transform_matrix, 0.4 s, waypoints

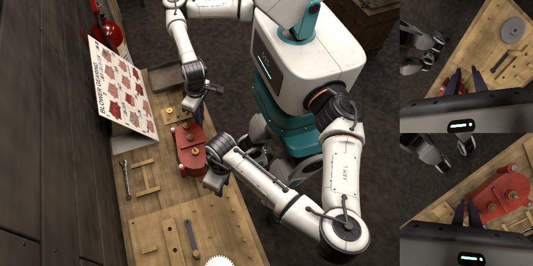R 355 -61 918, 0 0 -100, 67 74 0, 12. L 363 243 964, 0 0 -100, 71 70 0, 32. Base. Camera 459 559 1824, -8 -52 -85, -96 27 -7
right matrix: -0.740 0.673 0.000 0.355 0.673 0.740 0.003 -0.061 0.002 0.002 -1.000 0.918; gripper: 0.012
left matrix: -0.703 0.711 -0.001 0.363 0.711 0.703 0.001 0.243 0.001 0.000 -1.000 0.964; gripper: 0.032
base: 0.000 0.000 0.000

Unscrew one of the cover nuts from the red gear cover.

right matrix: -0.866 0.500 -0.001 0.355 0.500 0.866 0.003 -0.061 0.002 0.002 -1.000 0.918; gripper: 0.000
left matrix: -0.703 0.711 0.000 0.363 0.711 0.703 0.001 0.244 0.001 0.000 -1.000 0.963
base: -0.001 0.000 0.000
